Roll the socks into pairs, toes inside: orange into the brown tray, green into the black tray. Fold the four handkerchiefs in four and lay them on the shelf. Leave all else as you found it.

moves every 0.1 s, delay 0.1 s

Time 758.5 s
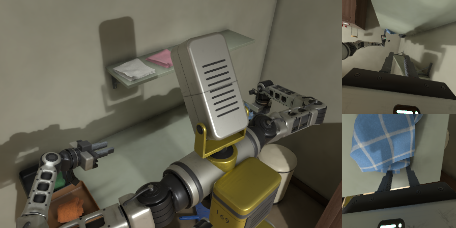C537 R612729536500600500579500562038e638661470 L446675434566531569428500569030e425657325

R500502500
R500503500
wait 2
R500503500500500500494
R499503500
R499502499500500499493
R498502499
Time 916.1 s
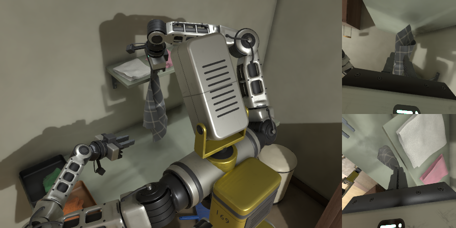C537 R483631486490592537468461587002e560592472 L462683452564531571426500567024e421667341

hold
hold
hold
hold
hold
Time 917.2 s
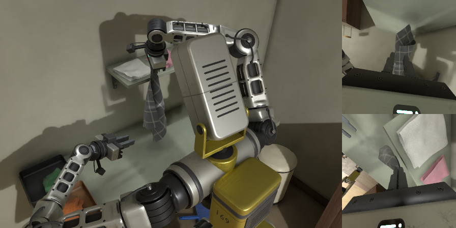C537 R483631486490594533467466588002e559594473 L462683452564531571426500567024e421667341

R501500499491498498500
R501500499491497498500
R501500499491497498500
R501500499491498498500
R501500499491498497500
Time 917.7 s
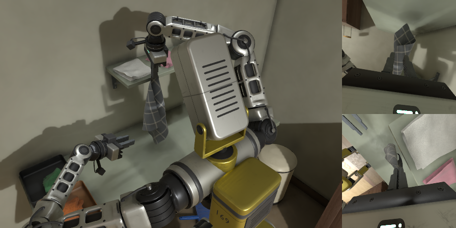C537 R484631485493598516461483590002e557597477 L462683452564531571426500567024e421667341

R501500498491497497500
R501500498491497498500
R501500499491498498500
R500500500493498498500
R500500499495499499500
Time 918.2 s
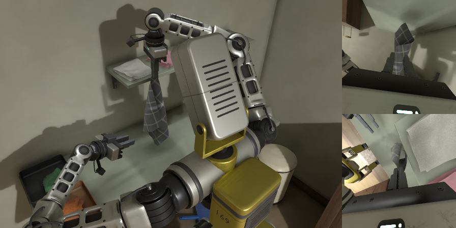C537 R484631485498600498456501590002e553600479 L462683452564531571426500567024e421667341

hold
R501500500499500500500
hold
hold
hold
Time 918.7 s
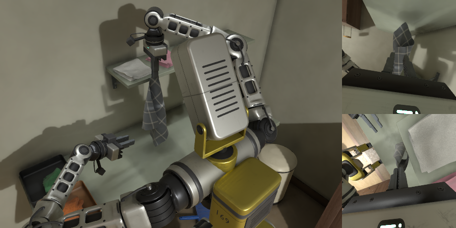C537 R485631484498600495456504590002e553601479 L462683452564531571426500567024e421667341

hold
hold
hold
hold
hold
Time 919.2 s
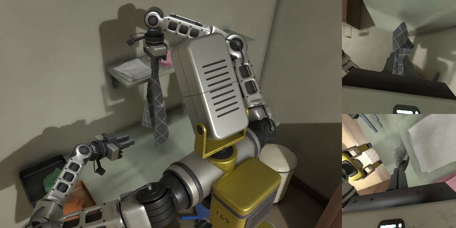C537 R485631484498600495456503590002e553601479 L462683452564531571426500567024e421667341

hold
hold
hold
hold
hold
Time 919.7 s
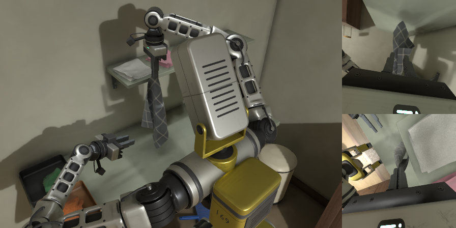C537 R485631484498600495456503590002e553601479 L462683452564531571426500567024e421667341

hold
hold
hold
hold
hold
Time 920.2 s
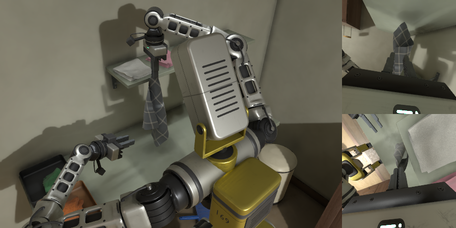C537 R485631484498600495456503590002e553601479 L462683452564531571426500567024e421667341

hold
hold
hold
hold
hold
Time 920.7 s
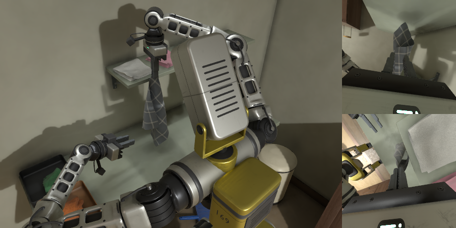C537 R485631484498600495456503590002e553601479 L462683452564531571426500567024e421667341

hold
hold
hold
hold
hold
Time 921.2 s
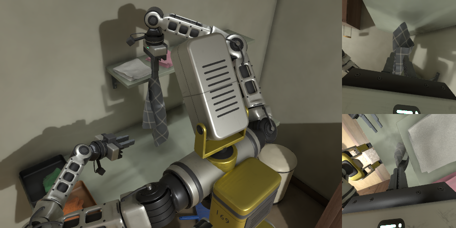C537 R485631484498600495456503590002e553601479 L462683452564531571426500567024e421667341

hold
hold
hold
hold
hold
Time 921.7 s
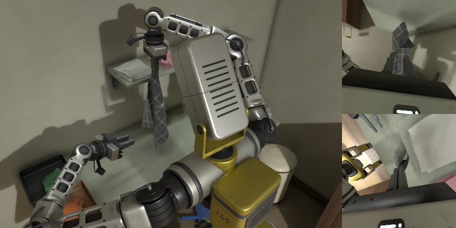C537 R485631484498600495456503590002e553601479 L462683452564531571426500567024e421667341

hold
hold
hold
hold
hold
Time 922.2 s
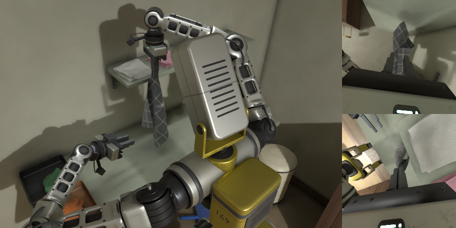C537 R485631484498600495456503590002e553601479 L462683452564531571426500567024e421667341

hold
hold
hold
hold
hold
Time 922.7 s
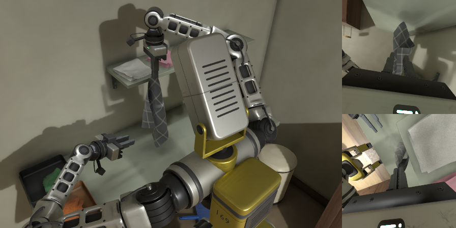C537 R485631484498600495456503590002e553601479 L462683452564531571426500567024e421667341

hold
hold
hold
hold
hold
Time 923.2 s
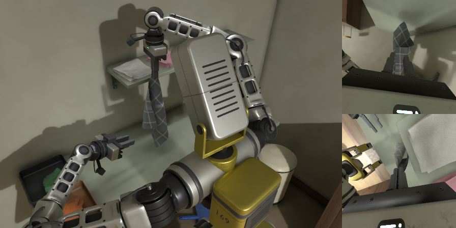C537 R485631484498600495456503590002e553601479 L462683452564531571426500567024e421667341

hold
hold
hold
hold
hold
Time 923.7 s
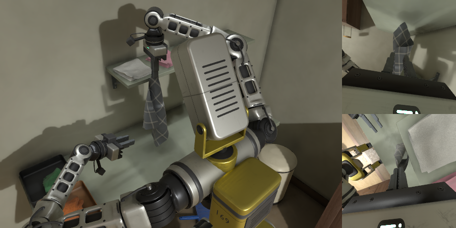C537 R485631484498600495456503590002e553601479 L462683452564531571426500567024e421667341

hold
hold
hold
hold
hold
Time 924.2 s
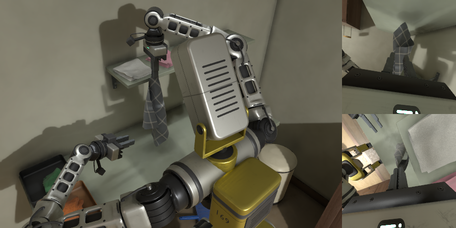C537 R485631484498600495456503590002e553601479 L462683452564531571426500567024e421667341

hold
hold
hold
hold
hold
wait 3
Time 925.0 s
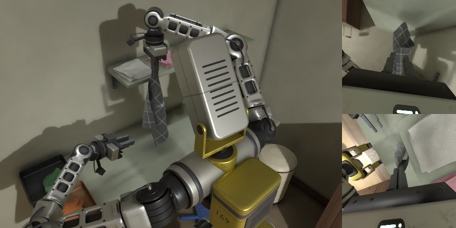C537 R485631484498600495456503590002e553601479 L462683452564531571426500567024e421667341

hold
hold
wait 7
L502500502498497501500
L505499504497493502500
L508498505495490504500
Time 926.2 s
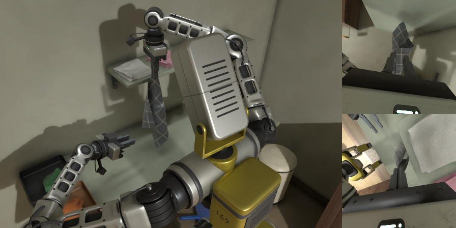C537 R485631484498600495456503590002e553601479 L463683453560534573423501563024e420665341

L509498507494487505500
L509497507494487504500e496471509
L510497506494488503500e496471511
L509498505495488503500
L509499505496487502500
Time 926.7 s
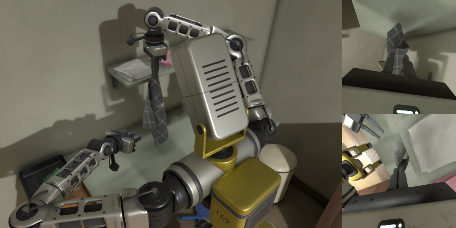C537 R485631484498600495456503590002e553601479 L469681456537546581409500542024e418652346

L509498506496486501497
L510497507496485501500
L510497507496484501500
L510497507497483501500
L510497506497483500500
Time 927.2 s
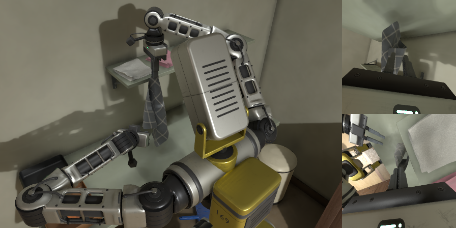C537 R485631484498600495456503590002e553601479 L474680460511553584401500513021e417653360

L510498505497484500500
L510498505497484500500
L510498505497484500500
L510499504497484500500e516489545
Re500498498 L510499504497484500500e518490543
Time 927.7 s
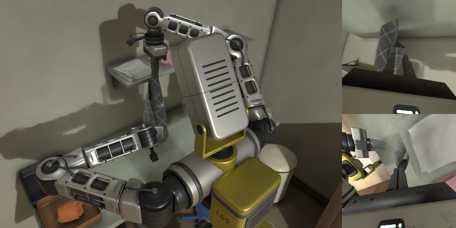C537 R485631484498600495456503590002e553601479 L480679462488557581401500486021e422650384

L510499504498484500500e521492542
L509500503498484500500e523494539
L509501503498484500500
L509501504499484499500
L509502504499484500500e525488529
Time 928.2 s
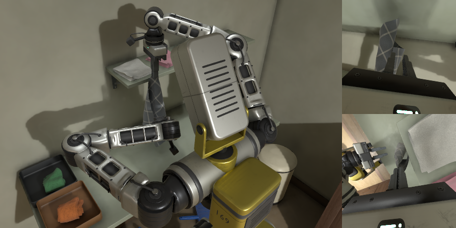C537 R485631484498600495456503590002e553600479 L485679465465560572410500456021e435648405

L508502503498484500500e529480526
L508501503499484500500e527481522
L508502503499484499500e529485520
L508502503500484499500e527485517
L508503502500485500500e527487515
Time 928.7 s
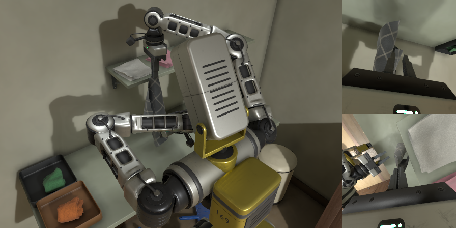C537 R485631484498600495456503590002e553600479 L489680466445561557428500430021e450638418

L507503502500486500500e526491513
L506503502500489500500e519493509
L504502501500493500500e512494505
L501500500500496500500
hold
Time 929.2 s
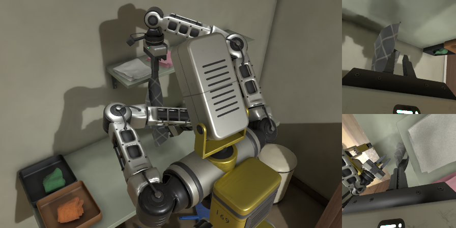C537 R485631484498600495456503590002e553600479 L492681467435561546442500418021e459634422

L500500500
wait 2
R500500500499501500500
R500500500498502501500
R500500501498503502500
R500500500498503502500
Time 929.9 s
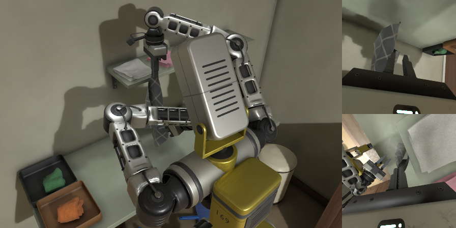C537 R485631484497600494458505591002e554600480 L492681467435561546442500418021e459635422

R499500500497503502500
R499500500497503502500
R500500501497504502500
R500500500497504502500
R500500500497503502500
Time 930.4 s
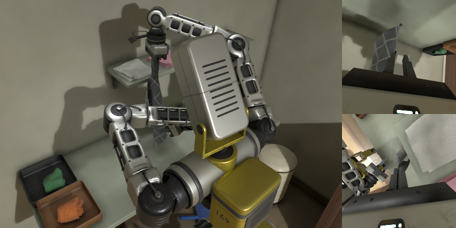C537 R485631485493599489464508593002e556601481 L492681467435561546442500418021e459635422

R500500500497503502500
R500500500497504502500
R500500500498504502500
R500500500498503502500
hold
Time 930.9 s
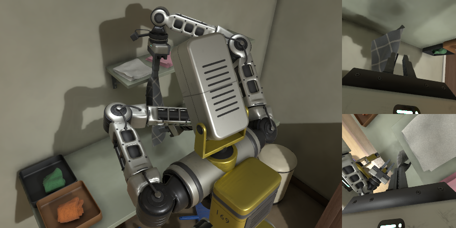C537 R485631485488598484470511595002e558602483 L492681467435561546442500418021e459635422

hold
hold
hold
hold
hold
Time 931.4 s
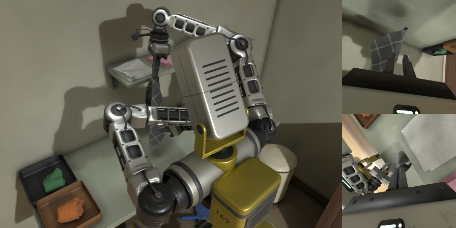C537 R484631485487598483470512595002e559602483 L492681467435561546442500418021e459635422

hold
hold
hold
hold
hold
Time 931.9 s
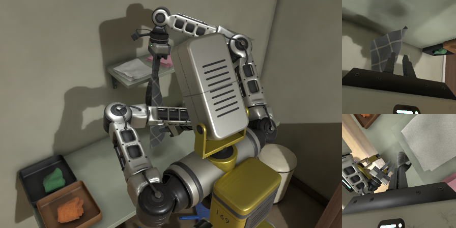C537 R484631485487598483470512595002e558602483 L492681467435561546442500418021e459635422

hold
hold
hold
hold
hold
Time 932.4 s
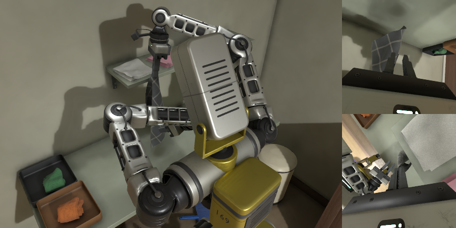C537 R484631485487598484470512595002e558602483 L492681467435561546442500418021e459635422

hold
hold
hold
hold
hold
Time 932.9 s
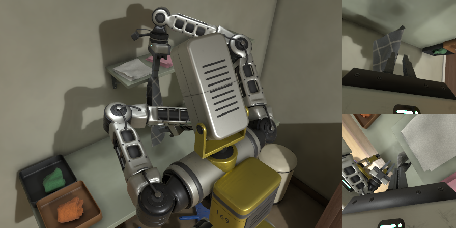C537 R484631485487598484470512595002e558602483 L492681467435561546442500418021e459635422

hold
hold
hold
hold
hold
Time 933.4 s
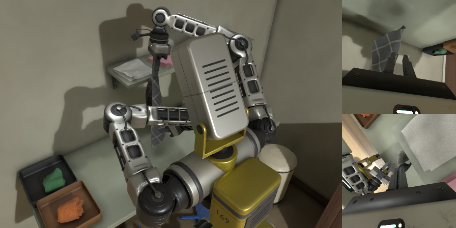C537 R484631485487598484470512595002e558602483 L492681467435561546442500418021e459635422

hold
hold
hold
hold
hold
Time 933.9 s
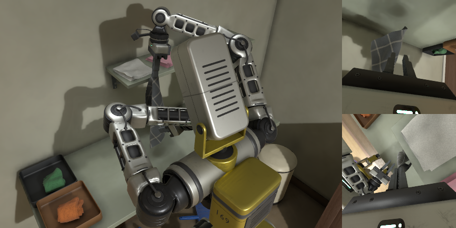C537 R484631485487598484470512595002e558602483 L492681467435561546442500418021e459635422

hold
hold
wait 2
L498500499500504500500e495495496
L496499498500508500500e489489491
L494497496500511500500e485483486
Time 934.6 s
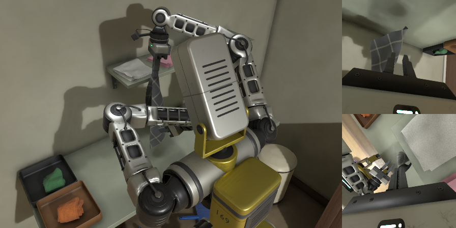C537 R484631485487598483470512595002e558602483 L491681467438561550437500422021e457632420

L493497495500514500500e482478481
L492498494500516500500e480479478
L492498494501516500500e477486477
L491499494501516500500e475494476
L491499494501516500500e473500475
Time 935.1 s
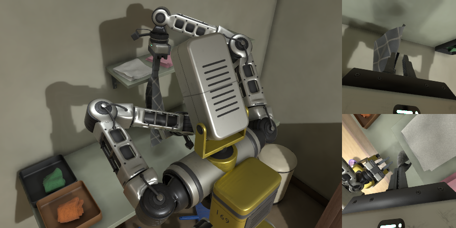C537 R484631485487598483470512595002e558602483 L487680464453560565419500441021e445624408

L491499494501516500500e470507473
L491499495501515501500e471509472
L491499495501515501500
L491500494501516501500
R501499499500499500500 L490500494501516500500
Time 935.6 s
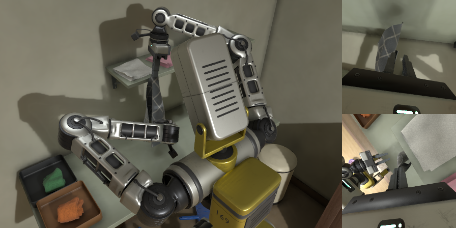C537 R485631485487598483470512595002e558602483 L482679461474558577405500468021e430628391

R503500497500497500500 L490501495502516500500
R505500495500495500500 L490501496503516500500
R506500494500494500500 L489501496503515500500e485509457
R506500494500494500500 L489502496503515500500
R507500493500494500500 L489502497503516500500
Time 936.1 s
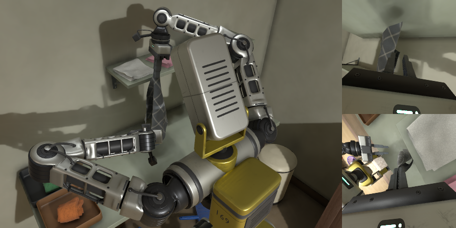C537 R487631482488598483463512592002e561602484 L476680458499555584400500498021e420634367

R507500493500494500500 L488502498504516499500
R506500494499494500500 L487502498504515499500
R506500494499494500500 L487503497504515499500
R507500493500493499500 L488502498505516499500
R507500493500493499500 L489502498505516498500
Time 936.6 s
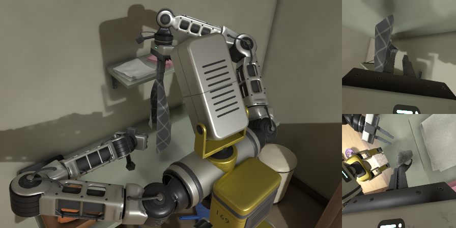C537 R491631478491598481451512586002e563603485 L469682456527547584405500531021e420636349

R506500494500494500500 L487501499505515498503
R504500496500496500500e505498499 L486499500506512498500e510470505
R503500498500497500500e503497498 L488500499504511498500e503491503
R501500497500498500500 L490504497502512498500
L489504498504513497500
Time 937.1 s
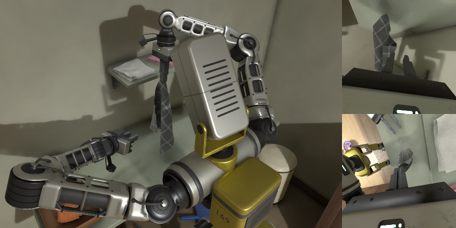C537 R493631476493598480444512582002e565602484 L463682455547539579414500551024e423625351

L488503499505513496500e496510507
R500500500 L489503499504510497500e495513505
L493502499502507498500e496510503
L497500500501504499500e498504503
L499500500
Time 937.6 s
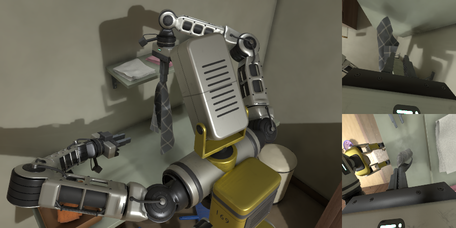C537 R493631476492598480444512582002e565602484 L457683455564532570426500567024e421629354

hold
hold
hold
hold
hold
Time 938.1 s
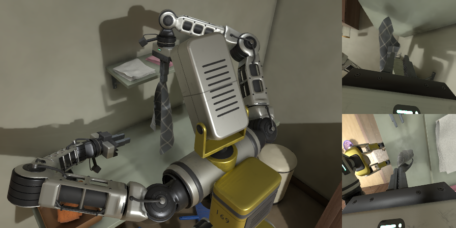C537 R493631476493598480444512582002e565602485 L457683455564532570426500567024e421629354

hold
hold
hold
hold
hold
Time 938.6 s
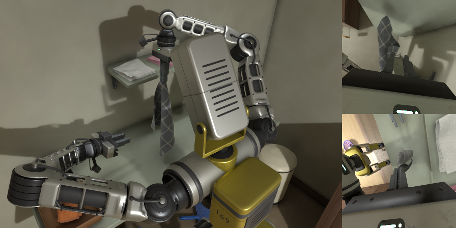C537 R493631476493598480444512582002e565602485 L457683455564532570426500567024e421629354

hold
hold
hold
hold
hold
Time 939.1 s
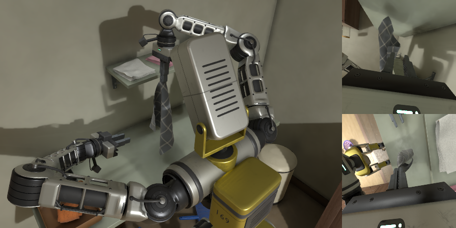C537 R493631476493598480444512582002e565602485 L457683455564532570426500567024e421629354

hold
hold
hold
hold
hold
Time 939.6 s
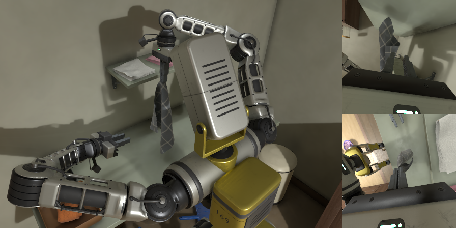C537 R493631476493598480444512582002e565602485 L457683455564532570426500567024e421629354

hold
hold
hold
hold
hold
R500501500499499500500
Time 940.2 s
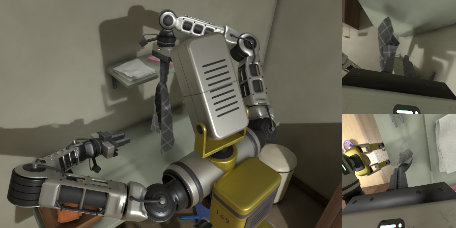C537 R493631476493598480444512582002e565602485 L457683455564532570426500567024e421629354

R500502499498498500500
R501504499497497500500
R501505499496496500500
R501505499496496499500
R501505499496496499500
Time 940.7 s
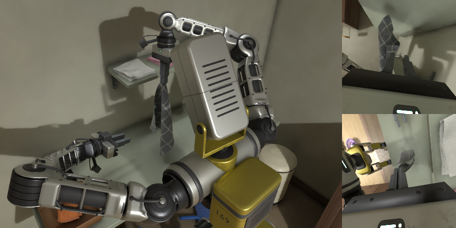C537 R493633476494597475440517578002e565604486 L457683455564532570426500567024e421629354

R501505499496495500500
R501506499496496500500
R501506499495496499500
R501505499496496499500
R500504499497497500500
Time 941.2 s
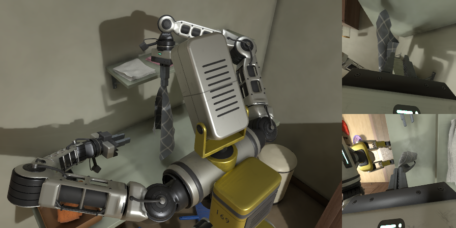C537 R494637475498594466434524571002e564607489 L457683455564532570426500567024e421629354

R500503499498498500500
hold
R500500500499499500500
hold
hold
